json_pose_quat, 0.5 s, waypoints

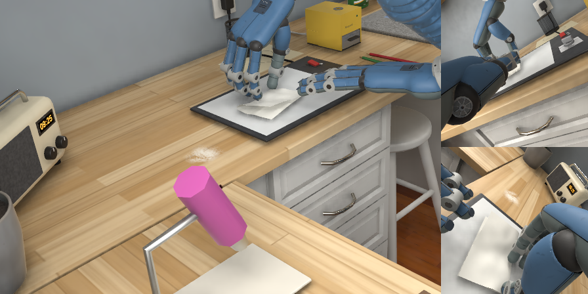R 689 -325 799, 9 -6 -99, 65 76 1, 39, tips 27 42 198, 37 107 200, 7 108 199, -22 109 194. L 458 -170 744, 36 -18 -92, -80 44 -40, 45, tips 93 -165 119, 47 -229 154, 8 -244 162, -31 -231 155. Camera 619 1021 1368, 13 -87 -47, -99 -8 -11
{"right": {"position": [0.689, -0.325, 0.799], "rotation": [0.052, 0.349, 0.936, -0.012], "gripper": 0.039, "thumb": [0.027, 0.042, 0.198], "index": [0.037, 0.107, 0.200], "middle": [0.007, 0.108, 0.199], "ring": [-0.022, 0.109, 0.194]}, "left": {"position": [0.458, -0.170, 0.744], "rotation": [0.114, -0.498, 0.842, -0.171], "gripper": 0.045, "thumb": [0.093, -0.165, 0.119], "index": [0.047, -0.229, 0.154], "middle": [0.008, -0.244, 0.162], "ring": [-0.031, -0.231, 0.155]}}

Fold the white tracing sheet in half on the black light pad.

{"right": {"position": [0.689, -0.325, 0.790], "gripper": 0.040, "index": [0.038, 0.109, 0.200], "middle": [0.007, 0.108, 0.200]}, "left": {"position": [0.458, -0.170, 0.745], "thumb": [0.092, -0.165, 0.118], "index": [0.047, -0.229, 0.155]}}
